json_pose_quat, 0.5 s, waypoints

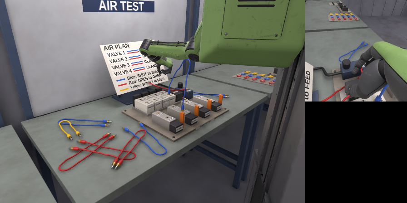R 368 -674 1038, 16 -44 -88, -92 -39 3, 10, tips 19 25 125, 21 68 125, 6 33 91, -9 32 92. Base. Camera 101 489 1361, 26 -88 -39, -96 -28 0
{"arm": {"position": [0.368, -0.674, 1.038], "rotation": [0.145, 0.813, -0.531, 0.192], "gripper": 0.010, "thumb": [0.019, 0.025, 0.125], "index": [0.021, 0.068, 0.125], "middle": [0.006, 0.033, 0.091], "ring": [-0.009, 0.032, 0.092]}, "base": [0.000, 0.000, 0.000]}

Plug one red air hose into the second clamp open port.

{"arm": {"position": [0.423, -0.621, 1.029], "rotation": [0.085, 0.902, -0.372, 0.200], "thumb": [0.020, 0.025, 0.125]}}
